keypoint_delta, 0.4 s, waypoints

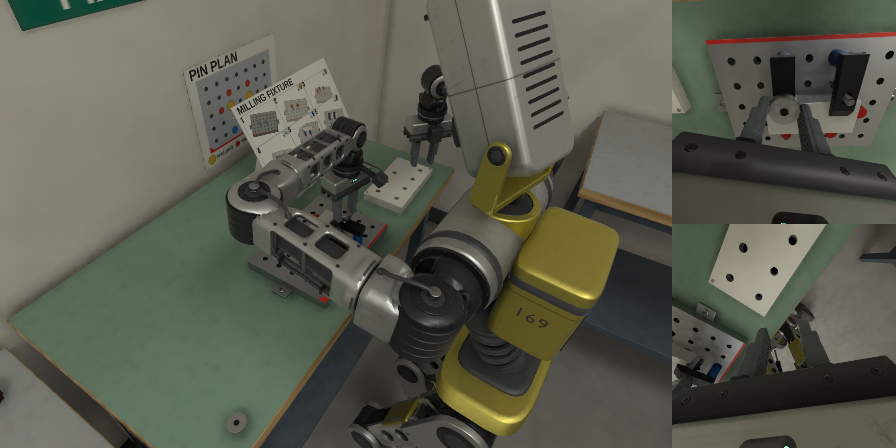R 239 582 889, 0 100 0, 96 0 28, 36. L 35 626 726, 0 100 0, -74 0 -68, 35. Base. Camera 740, 2 67 74, 100 -2 0

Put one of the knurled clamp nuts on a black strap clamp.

L500501500521500531479501470 B500500500
